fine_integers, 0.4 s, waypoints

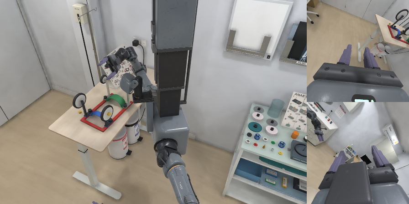R 330 -194 1515, 50 87 3, 38 -25 89, 82. L 457 362 1059, 56 -68 -48, -67 -71 23, 39. Base. Camera 222 919 2228, -11 -74 -66, -99 16 -1
32963,-19356,151461,10321,19073,22238,8192,45721,36160,105946,21938,-7012,11514,3872,0,0,0

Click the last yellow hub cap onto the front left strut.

32956,-19376,151466,10314,19088,22232,8192,45687,36149,105964,21946,-7006,11523,3872,638,2047,-2487
